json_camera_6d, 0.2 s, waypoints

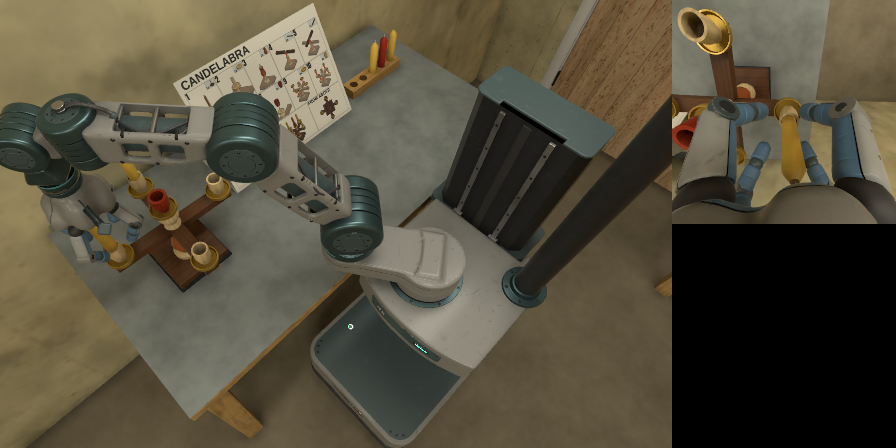R -420 20 817, -2 52 86, -100 2 -3, 62, tips 0 -41 158, 40 0 157, 0 40 158, -41 0 157. Base. Camera 938, 1 -52 -86
{"arm": {"position": [-0.420, 0.020, 0.817], "rotation": [0.029, 0.856, -0.517, -0.999, 0.017, -0.028], "gripper": 0.062, "thumb": [0.000, -0.041, 0.158], "index": [0.040, 0.000, 0.157], "middle": [0.000, 0.040, 0.158], "ring": [-0.041, 0.000, 0.157]}, "base": [0.000, 0.000, 0.000]}

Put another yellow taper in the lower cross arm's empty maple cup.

{"arm": {"position": [-0.405, -0.005, 0.804], "rotation": [0.029, 0.855, -0.517, -1.000, 0.019, -0.025], "gripper": 0.062, "thumb": [0.000, -0.041, 0.158], "index": [0.041, 0.000, 0.157], "middle": [0.000, 0.040, 0.158], "ring": [-0.041, 0.000, 0.157]}, "base": [0.000, 0.000, 0.000]}
